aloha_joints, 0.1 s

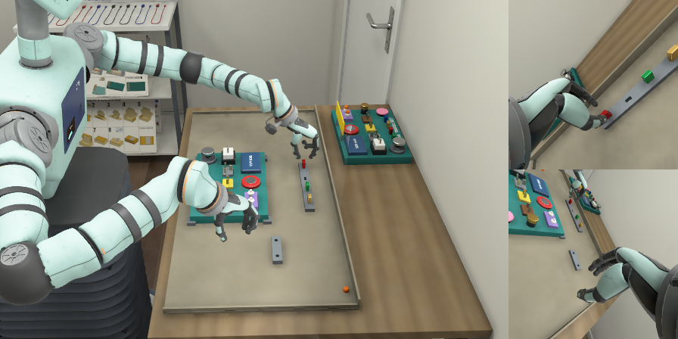R joints 38 82 -22 119 99 -71 33, 483 -288 948, 0 0 -100, 85 52 0, 39, tips 12 14 105, 18 65 106, 4 65 105. L joints 73 33 -53 73 63 -84 77, 666 102 861, 0 0 -100, -100 0 0, 11, tips 13 -23 104, 13 -56 105, 5 -37 62. Torso joints 205. Base. Camera 513 -1069 1670, 1 81 -59, 100 -2 -1
[1.270, 0.570, -0.924, 1.276, 1.093, -1.466, 1.339, 0.14, 0.013, -0.023, 0.104, 0.013, -0.056, 0.105, 0.005, -0.037, 0.062, 0.668, 1.438, -0.383, 2.084, 1.726, -1.240, 0.583, 0.48, 0.012, 0.014, 0.105, 0.018, 0.065, 0.106, 0.004, 0.065, 0.105, 0.205, 0.000, 0.000, 0.000]

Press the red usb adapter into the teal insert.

[1.263, 0.565, -0.928, 1.268, 1.080, -1.452, 1.336, 0.14, 0.013, -0.023, 0.104, 0.013, -0.056, 0.105, 0.005, -0.037, 0.062, 0.669, 1.437, -0.384, 2.083, 1.726, -1.240, 0.583, 0.48, 0.012, 0.014, 0.105, 0.018, 0.065, 0.106, 0.004, 0.064, 0.105, 0.205, 0.000, 0.000, 0.000]
